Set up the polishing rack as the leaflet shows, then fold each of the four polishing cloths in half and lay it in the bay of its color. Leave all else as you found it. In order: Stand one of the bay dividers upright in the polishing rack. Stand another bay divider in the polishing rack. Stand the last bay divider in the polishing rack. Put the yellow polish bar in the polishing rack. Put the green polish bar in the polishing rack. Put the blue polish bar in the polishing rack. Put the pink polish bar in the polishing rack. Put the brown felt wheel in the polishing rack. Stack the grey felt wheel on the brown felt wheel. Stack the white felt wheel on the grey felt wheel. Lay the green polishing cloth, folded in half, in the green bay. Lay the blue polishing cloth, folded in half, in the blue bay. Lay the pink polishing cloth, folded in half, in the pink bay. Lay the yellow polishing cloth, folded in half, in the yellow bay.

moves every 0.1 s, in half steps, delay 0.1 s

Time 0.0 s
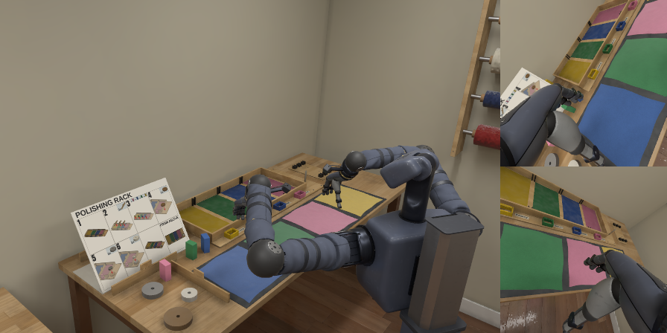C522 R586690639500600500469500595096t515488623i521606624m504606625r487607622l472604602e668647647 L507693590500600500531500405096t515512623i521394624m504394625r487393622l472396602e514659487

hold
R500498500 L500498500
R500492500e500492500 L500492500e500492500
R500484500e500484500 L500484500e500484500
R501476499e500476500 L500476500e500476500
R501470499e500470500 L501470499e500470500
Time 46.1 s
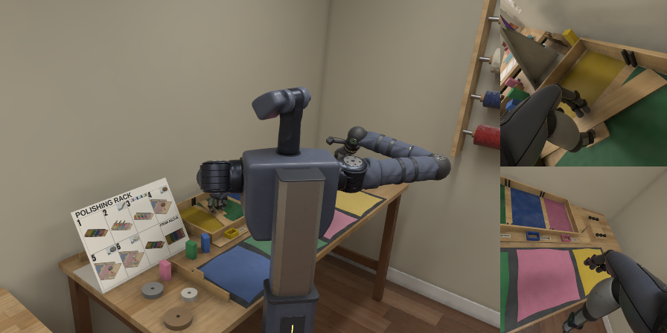C522 R601681686500600500487500599096t515488623i521606624m504606625r487607622l472604602e669644615 L471745714500600499585500552026t515475624i524434625m506434625r490460566l478461559e464679655

Li500504500m500504500
Lt500496500i500504500m500504500
Lt500496500i500504500m500504500
Lt500496500i500504500m500505500
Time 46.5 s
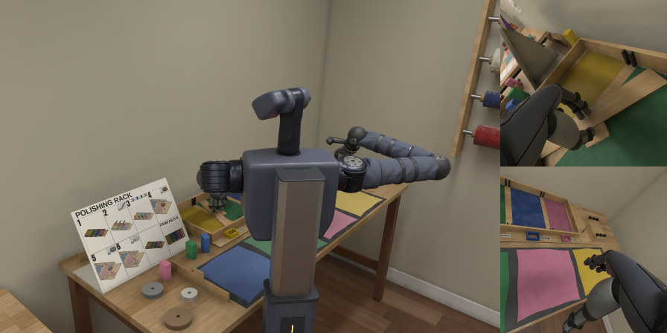C522 R601681686500600500487500599096t515488623i521606624m504606625r487607622l472604602e669644615 L471745714500600499585500552018t516471624i524438625m506438625r490460566l478461559e464679655

Lt499496500i500504500m500505500
Lt499496500i500505500m500505500
Lt500496500i500505500m500505500
Lt500496500i500505500m500505500
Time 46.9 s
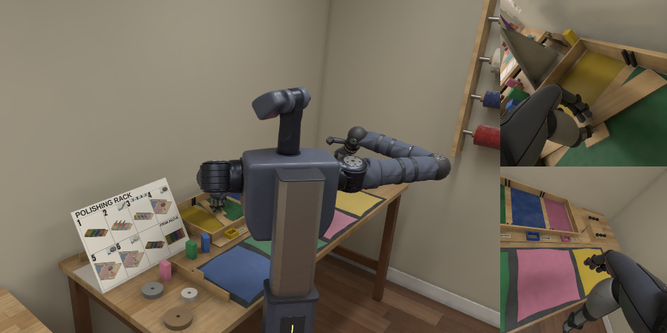C522 R601681686500600500487500599096t515488623i521606624m504606625r487607622l472604602e669644615 L471745714500600499585500552008t515466624i524443625m506444625r490460566l478461559e464679655

Lt500496500i500505500m500505500
Lt500496500i500504500
hold
Lt500504501i501492502m500504497
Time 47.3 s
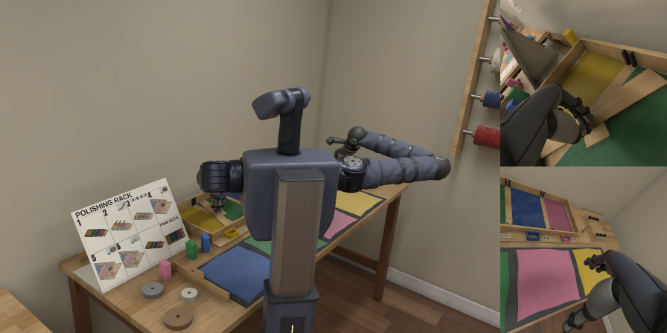C522 R601681686500600500487500599096t515488623i521606624m504606625r487607622l472604602e669644615 L471745714500600499585500552000t515461624i524449626m506449625r490460566l478461559e464679655

Lt499522503i500474504m499511483
Lt500536502i496457501m499512464
Lt501539499i492457497m500505459
Lt501529497i492471495m501497469
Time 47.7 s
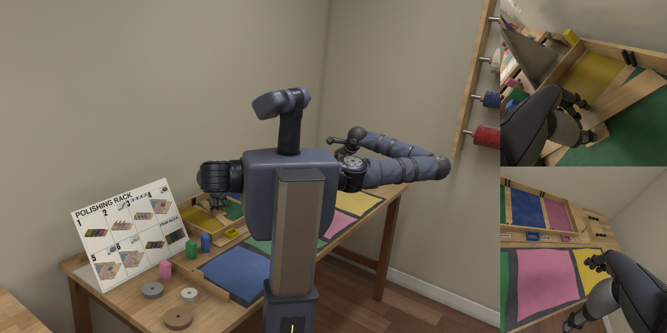C522 R601681686500600500487500599096t515488623i521606624m504606625r487607622l472604602e669644615 L471745714500600499585500552032t515487627i523417629m505462598r490460566l478461559e464679655

Lt500519496i494485496m501496486
hold
Lm500498497
hold
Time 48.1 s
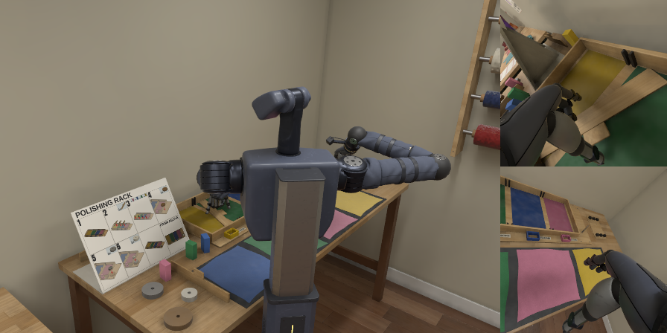C522 R601681686500600500487500599096t515488623i521606624m504606625r487607622l472604602e669644615 L471745714500600499585500552070t515511623i515396624m506457575r490460566l478461559e464679655

Lt500493501i500503501
L500498500t500485501i500512501
L500494500t500485498
L499492499t500487493i500511497
L501490499t500489486i500510489
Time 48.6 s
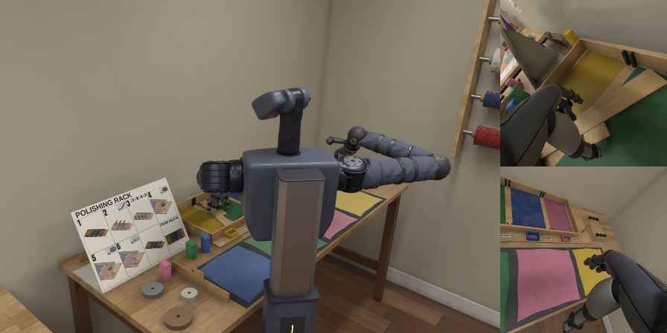C522 R601681686500600500487500599096t515488623i521606624m504606625r487607622l472604602e669644615 L471744714500600499585500552049t515497623i515408626m506456574r490460566l478461559e464679655

L501492499t500497495i500509489
L500494500t500496493i500504492
L500496500t500497496i500501497
Lt500493494i500502501m500500499r500500499
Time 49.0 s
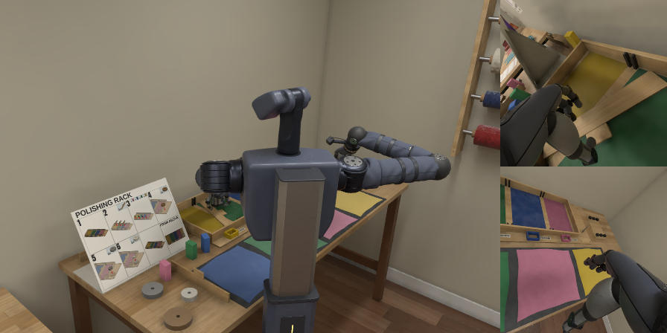C522 R601681686500600500487500599096t515488623i521606624m504606625r487607622l472604602e669644615 L471742714500600499585500552038t515490615i515418615m506456574r490460566l478461559e463679656

Lt500499497i500501498m500501500r500500499
Lt500499500i500502499
Lt500498501i500504499m500500499r500500499l500499499
L501498501500506500500t500498502i500502501
